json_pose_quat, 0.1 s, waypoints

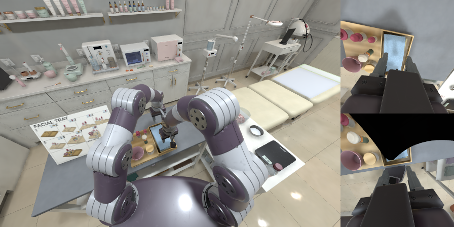R 372 16 180, 13 7 -99, 41 -91 -1, 50. L 530 86 178, 9 5 -99, 41 -91 -1, 50. Base. Head 0 48. Camera 20 -1 803, 67 0 -74, 0 -100 0
{"right": {"position": [0.372, 0.016, 0.180], "rotation": [0.019, -0.975, -0.210, -0.073], "gripper": 0.050}, "left": {"position": [0.530, 0.086, 0.178], "rotation": [0.014, -0.977, -0.208, -0.049], "gripper": 0.050}, "base": [0.000, 0.000, 0.000], "head": [0.001, 0.839]}

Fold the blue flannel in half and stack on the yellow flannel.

{"right": {"position": [0.372, 0.014, 0.183], "rotation": [0.017, -0.975, -0.210, -0.071]}, "left": {"position": [0.531, 0.083, 0.182], "rotation": [0.014, -0.977, -0.208, -0.050]}, "base": [0.000, -0.001, 0.000], "head": [-0.007, 0.838]}
